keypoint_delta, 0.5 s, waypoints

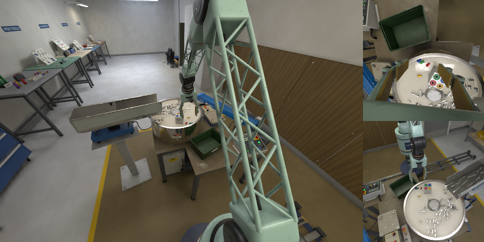R 68 628 836, 9 99 11, -98 11 -16, 106. Camera 769, 0 64 77, 100 0 0

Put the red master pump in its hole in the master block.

R484552518403505526588494486
